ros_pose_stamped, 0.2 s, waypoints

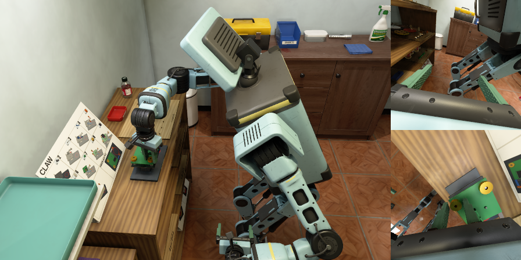R 503 95 958, 0 0 -100, 89 -45 0, 33. L 166 287 753, -8 -96 -27, -100 8 1, 110. Base. Camera 260 990 1839, 5 -77 -63, -100 -2 -4
right_pose: {position: {x: 0.5027, y: 0.0950, z: 0.9578}, orientation: {x: -0.852, y: -0.524, z: 0.000, w: 0.000}}
right_gripper: {position: 0.0332}
left_pose: {position: {x: 0.1660, y: 0.2871, z: 0.7526}, orientation: {x: 0.542, y: -0.584, z: 0.405, w: 0.448}}
left_gripper: {position: 0.1100}
base: {forward: 0.0000, left: 0.0000, turn_left: 0.000}

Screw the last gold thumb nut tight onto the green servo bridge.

right_pose: {position: {x: 0.5028, y: 0.0950, z: 0.9578}, orientation: {x: -0.851, y: -0.525, z: 0.000, w: 0.000}}
right_gripper: {position: 0.0122}
left_pose: {position: {x: 0.1657, y: 0.2871, z: 0.7526}, orientation: {x: 0.542, y: -0.584, z: 0.405, w: 0.448}}
